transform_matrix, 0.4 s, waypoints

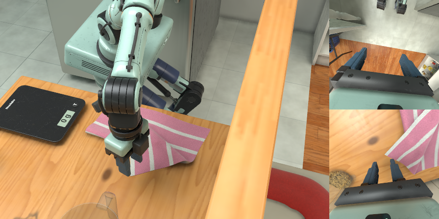R 145 -638 829, 1 4 -100, 27 96 4, 35. L 362 -32 979, 0 0 -100, 0 100 0, 94. Camera 374 -1123 1555, -21 67 -72, 95 31 1
right matrix: -0.963 0.268 0.007 0.145 0.268 0.963 0.037 -0.638 0.003 0.037 -0.999 0.829; gripper: 0.035
left matrix: -1.000 -0.001 0.000 0.362 -0.001 1.000 0.000 -0.032 0.000 0.000 -1.000 0.979; gripper: 0.094

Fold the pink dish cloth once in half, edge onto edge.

right matrix: -0.939 0.345 0.010 0.141 0.345 0.938 0.028 -0.620 0.000 0.030 -1.000 0.772
